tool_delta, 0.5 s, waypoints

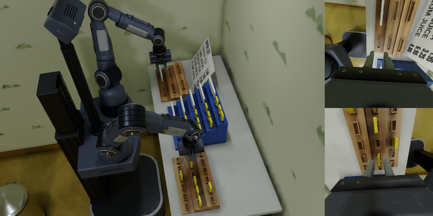R 29 1273 784, 0 100 0, -99 0 -14, 28. L -100 1186 1305, 0 100 0, 99 0 13, 28. Base. Camera 1370, -6 75 65, 100 8 0

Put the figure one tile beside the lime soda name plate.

R500501534500500500500 L500500500 B500500500
